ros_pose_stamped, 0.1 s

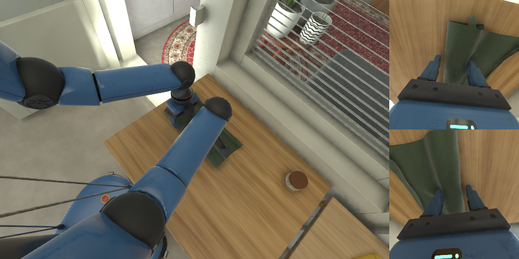R 534 -48 33, 0 8 -100, -100 -1 0, 55. L 535 60 34, -1 -8 -100, 100 1 -1, 63. Base. Camera 293 -200 679, 35 27 -90, 76 -65 9
right_pose: {position: {x: 0.5342, y: -0.0483, z: 0.0333}, orientation: {x: -0.710, y: 0.703, z: 0.029, w: 0.027}}
right_gripper: {position: 0.0551}
left_pose: {position: {x: 0.5347, y: 0.0598, z: 0.0336}, orientation: {x: 0.703, y: 0.710, z: -0.031, w: 0.026}}
left_gripper: {position: 0.0629}
base: {forward: 0.0000, left: 0.0000, turn_left: 0.000}

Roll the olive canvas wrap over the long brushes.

right_pose: {position: {x: 0.5344, y: -0.0483, z: 0.0320}, orientation: {x: -0.710, y: 0.703, z: 0.029, w: 0.028}}
left_pose: {position: {x: 0.5349, y: 0.0594, z: 0.0321}, orientation: {x: 0.703, y: 0.710, z: -0.031, w: 0.027}}
